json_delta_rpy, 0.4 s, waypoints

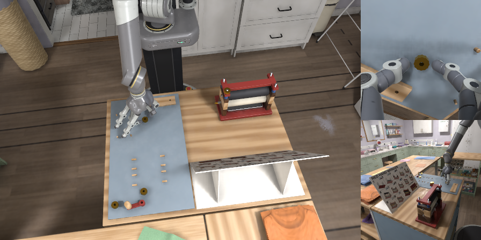R 458 -119 35, -1 0 -100, 50 -86 0, 37, tips 0 -32 176, 30 125 157, 0 29 178, -30 124 157. Base. Camera 1158 -5 1055, -54 4 -84, 13 99 -4

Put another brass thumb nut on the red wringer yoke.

{"arm": {"position": {"x": 0.0, "y": 0.0, "z": -4.0}, "rotation": {"roll": 0.0, "pitch": -0.1, "yaw": 0.0}, "thumb": {"thumb_x": 0.0, "thumb_y": 0.0, "thumb_z": 0.2}, "index": {"index_x": 0.0, "index_y": -0.3, "index_z": -0.7}, "middle": {"middle_x": 0.0, "middle_y": 0.2, "middle_z": -0.4}, "ring": {"ring_x": 0.0, "ring_y": -0.5, "ring_z": 0.3}}}
